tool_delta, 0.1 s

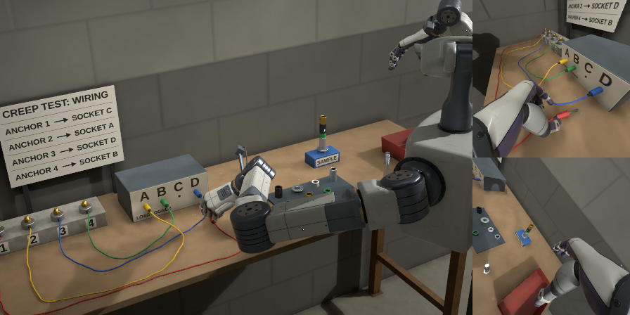R 527 663 1915, 0 100 0, -79 0 62, 96, tips 15 -12 123, 21 106 124, 4 106 125, -13 107 122, -28 104 102. L -108 972 1592, -18 86 47, 93 0 36, 19, tips 15 -23 124, 15 -71 125, 7 -43 74, -10 -40 66, -21 -39 59. Base. Camera 1022, -2 45 89, 100 4 0

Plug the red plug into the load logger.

R500500500 L505511506500500500499t500500500i500500500m500500500r500500500l500500500 B500500500
